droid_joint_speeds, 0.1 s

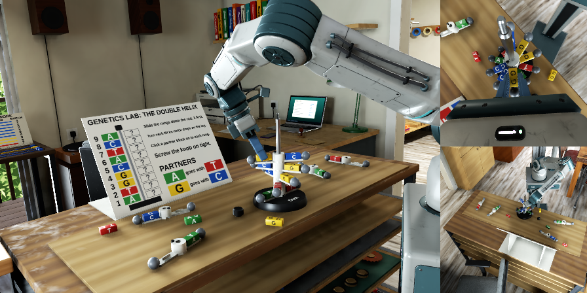R joints -33 60 -71 94 33 77 107, 518 -134 148, -38 -23 -90, -51 86 0, 17. Torso joints 584. Camera 182 803 401, 43 -88 -22, -90 -43 -6

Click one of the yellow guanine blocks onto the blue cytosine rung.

[0.02, 0.03, 0.03, -0.02, 0.02, -0.01, 0.01, 1.00, 0.000]
